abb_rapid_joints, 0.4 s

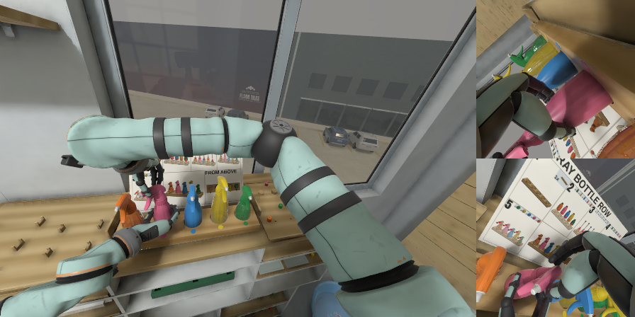R joints 117 37 -82 86 119 -127 154, 571 -45 192, 0 -1 -100, 79 -62 1, 30, tips 3 16 103, 17 57 104, 6 62 106. L joints 62 36 -56 108 20 -30 -27, 567 -64 98, 94 -30 -17, 30 95 0, 39, tips 12 -10 105, 14 -64 104, 3 -61 105. Torso joints 184. Base. Head -31 19. Camera 183 -48 488, 72 -49 -49, -51 -85 11
T_ROB_R: MoveAbsJ [116.8,36.5,-82.1,86.5,119.4,-126.9,154.0], vmax, fine, tool0;
T_ROB_R: g_MoveTo 30.2;
T_ROB_R: Set_thumb [2.9,16.3,103.5];
T_ROB_R: Set_index [17.4,56.6,104.5];
T_ROB_R: Set_middle [5.8,61.5,105.8];
T_ROB_L: MoveAbsJ [61.6,36.2,-56.1,107.6,20.0,-29.9,-27.4], vmax, fine, tool0;
T_ROB_L: g_MoveTo 39.2;
T_ROB_L: Set_thumb [11.9,-10.5,104.7];
T_ROB_L: Set_index [13.5,-63.8,104.4];
T_ROB_L: Set_middle [3.5,-60.8,104.9];
Set_torso [184.2];
Set_base [0.0,0.0,0.0];
Set_head [-31.4,19.3];

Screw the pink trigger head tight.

T_ROB_R: MoveAbsJ [108.2,41.5,-71.0,95.0,107.1,-121.0,133.1], vmax, fine, tool0;
T_ROB_R: g_MoveTo 34.5;
T_ROB_R: Set_thumb [13.9,16.0,104.6];
T_ROB_R: Set_index [17.4,62.3,105.5];
T_ROB_R: Set_middle [4.1,63.2,105.5];
T_ROB_L: MoveAbsJ [61.0,35.7,-55.6,107.8,19.6,-31.1,-27.0], vmax, fine, tool0;
T_ROB_L: g_MoveTo 40.3;
T_ROB_L: Set_thumb [12.4,-9.1,104.7];
T_ROB_L: Set_index [18.6,-65.7,104.5];
T_ROB_L: Set_middle [3.1,-61.5,104.8];
